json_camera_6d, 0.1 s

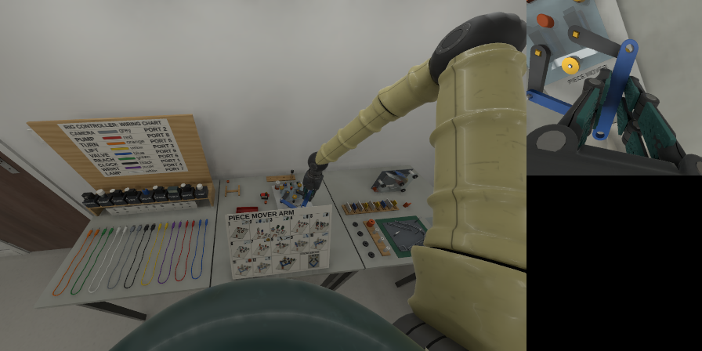R 236 103 916, 0 70 71, 88 34 -34, 20. Base. Head -5 45. Camera 837, 0 -71 -71
{"arm": {"position": [0.236, 0.103, 0.916], "rotation": [0.484, -0.626, 0.612, 0.875, 0.343, -0.341], "gripper": 0.020}, "base": [0.000, 0.000, 0.000], "head": [-0.089, 0.785]}

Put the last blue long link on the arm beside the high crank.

{"arm": {"position": [0.231, 0.111, 0.911], "rotation": [0.489, -0.619, 0.615, 0.872, 0.344, -0.347], "gripper": 0.000}, "base": [0.000, 0.000, 0.000], "head": [-0.089, 0.785]}
